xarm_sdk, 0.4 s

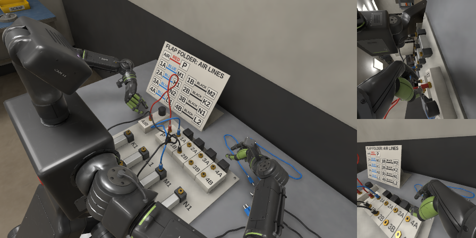R 478 -246 159, -16 66 -73, 97 24 0, 14, tips 15 27 124, 15 67 125, 6 44 74, -10 40 66, -22 39 60. L 388 198 92, 33 -75 -57, 89 45 -8, 12, tips 14 -28 124, 15 -67 125, 7 -43 68, -10 -42 59, -22 -41 54. Base. Camera -21 -477 826, 48 51 -71, 76 -64 6
right.set_servo_cartesian([477.7, -246.4, 158.9, -179.9, -43.1, 103.8])
right.set_gripper_position(120)
right.move_thumb(15.1, 26.7, 124.3)
right.move_index(15.3, 67.0, 125.3)
right.move_middle(6.4, 43.6, 74.2)
right.move_ring(-10.0, 40.3, 66.2)
right.move_little(-21.6, 39.2, 59.7)
left.set_servo_cartesian([388.0, 198.2, 92.2, -171.8, 54.8, 123.5])
left.set_gripper_position(108)
left.move_thumb(13.6, -27.6, 123.9)
left.move_index(15.5, -66.8, 125.1)
left.move_middle(6.7, -43.0, 68.3)
left.move_ring(-10.1, -41.6, 59.4)
left.move_little(-21.8, -40.5, 53.8)
base.move(0.0, 0.0, 0.0)

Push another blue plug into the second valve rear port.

right.set_servo_cartesian([477.8, -245.8, 158.9, -180.0, -43.1, 103.9])
right.set_gripper_position(122)
right.move_thumb(15.3, 26.4, 124.3)
right.move_index(15.5, 66.3, 125.0)
right.move_middle(6.4, 43.6, 74.3)
right.move_ring(-10.0, 40.4, 66.3)
right.move_little(-21.5, 39.2, 59.7)
left.set_servo_cartesian([353.4, 232.5, 148.3, -174.0, 50.9, 122.3])
left.set_gripper_position(112)
left.move_thumb(14.3, -27.5, 124.4)
left.move_index(15.1, -66.5, 125.4)
left.move_middle(6.3, -42.9, 72.3)
left.move_ring(-10.0, -40.6, 64.9)
left.move_little(-21.5, -39.9, 57.9)
base.move(-0.1, 0.0, 0.0)
